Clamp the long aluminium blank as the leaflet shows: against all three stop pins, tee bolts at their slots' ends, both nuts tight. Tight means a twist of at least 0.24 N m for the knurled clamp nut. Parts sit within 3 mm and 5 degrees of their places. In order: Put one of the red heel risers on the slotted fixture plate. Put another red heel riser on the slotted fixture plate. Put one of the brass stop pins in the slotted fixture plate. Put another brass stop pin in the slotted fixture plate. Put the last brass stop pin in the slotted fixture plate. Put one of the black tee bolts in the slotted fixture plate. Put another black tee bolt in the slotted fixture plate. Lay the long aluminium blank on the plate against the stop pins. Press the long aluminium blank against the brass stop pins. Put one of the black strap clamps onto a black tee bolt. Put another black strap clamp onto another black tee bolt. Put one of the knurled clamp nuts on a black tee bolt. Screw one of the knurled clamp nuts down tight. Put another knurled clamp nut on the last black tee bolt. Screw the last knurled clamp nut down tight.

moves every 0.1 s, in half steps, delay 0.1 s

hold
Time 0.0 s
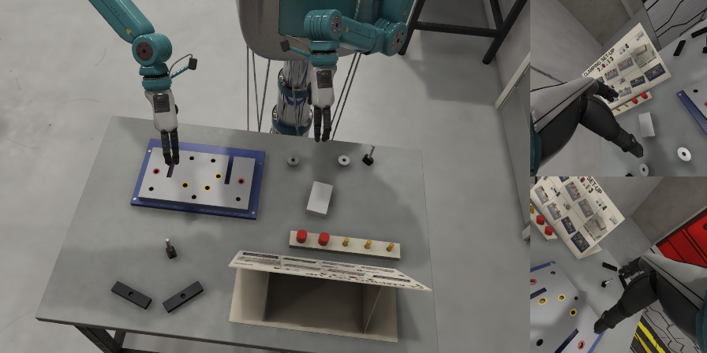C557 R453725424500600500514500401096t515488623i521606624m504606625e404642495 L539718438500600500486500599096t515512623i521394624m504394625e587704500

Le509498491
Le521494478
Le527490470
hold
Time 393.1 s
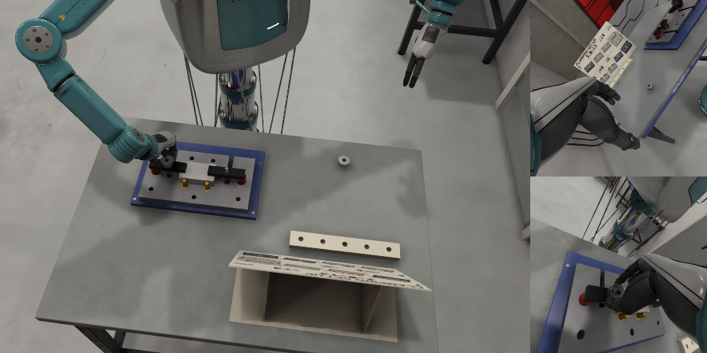C557 R441766438498600501561500579015t516527624i516569625m507545562e386676451 L612728491501600499541500591083t515502625i521405626m504404625e616660580

R507498493497510498500
R507498493498510499500
R507500493498510499500
R507500493498510499500
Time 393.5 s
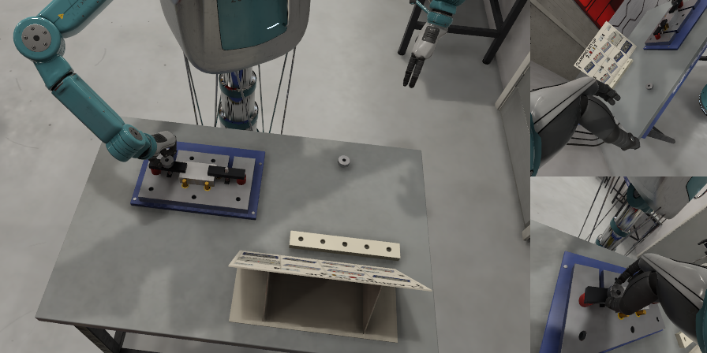C557 R441766438498600501565501576015t516527624i516569625m507545562e385675452 L612728491501600499541500591083t515502625i521405626m504404625e616660580

R507498493498510499500
R509500491498510499500
R509500491498508499500
R507498490498508499500
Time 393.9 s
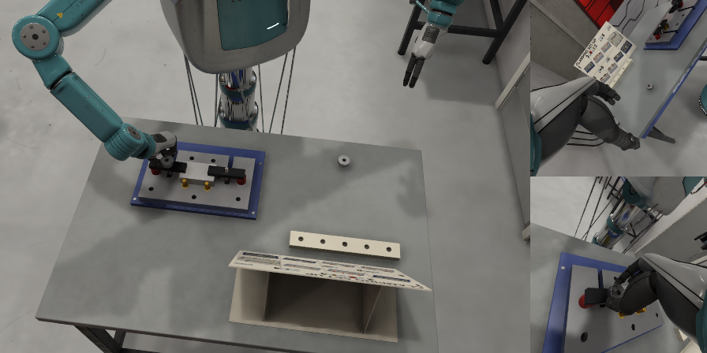C557 R441766439498600501569501573015t515527624i517569625m507545562e384675452 L612728491501600499541500591083t515502625i521405626m504404625e616660580

R506500492498510499500
R501500498500498500500
hold
hold
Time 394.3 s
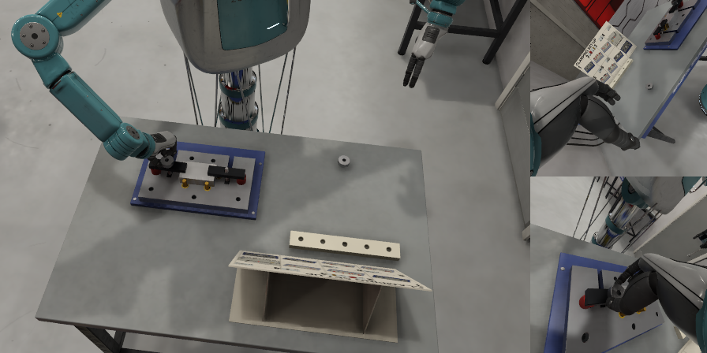C557 R440766439498600501568500573015t515527624i516569625m507545562e384675452 L612728491501600499541500591083t515502625i521405626m504404625e616660580

hold
hold
hold
hold
hold
Rt508521494
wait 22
R500500500500500500500
hold
Rt509521493
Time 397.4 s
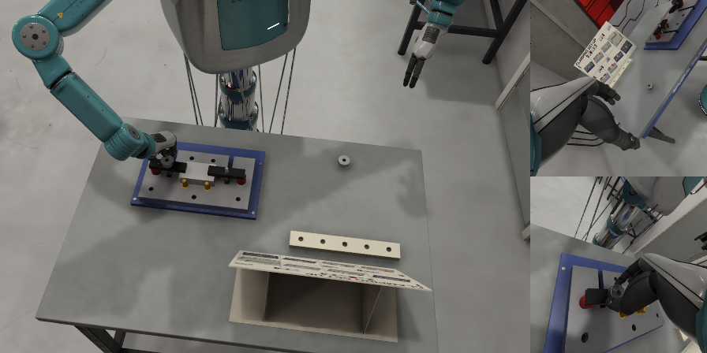C557 R440766439498600501568500573015t515527624i516569625m507545562e384675452 L612728491501600499541500591083t515502625i521405626m504404625e616660580

hold
Rt501516495
hold
Rt498510497i502486496
Rt500503499i501496499
Rt501500500i500501500
Rt501499500i500501500
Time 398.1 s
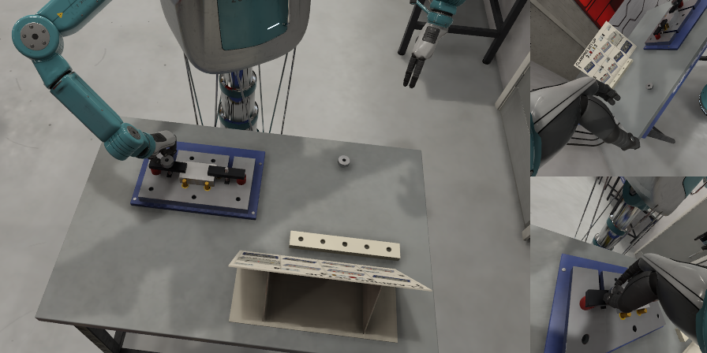C557 R440766439498600502568500573011t523531623i515568625m507545562e384675452 L612728491501600499541500591083t515502625i521405626m504404625e616660580

Rt500498500i500501500
Rt500497500i500501500
Rt498491500i500506500m500499502
Rt495485501i499513500m500499507
